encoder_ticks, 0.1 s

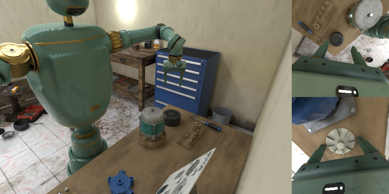R joints 56 64 -96 42 128 -60 -93, 361 -644 17, 0 0 -100, 99 -15 0, 104. L joints 118 70 -113 119 129 -103 19, 389 338 312, 0 0 -100, -86 -50 0, 70. Torso joints 417. Base. Camera 797 -422 676, -54 70 -47, 78 62 1
2688,2777,951,2527,3504,1361,984,104,3385,2846,759,3396,3511,876,2262,70,417,0,0,2048

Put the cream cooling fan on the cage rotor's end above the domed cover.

2685,2775,952,2525,3503,1364,982,104,3385,2846,759,3396,3511,876,2261,70,417,0,0,2048
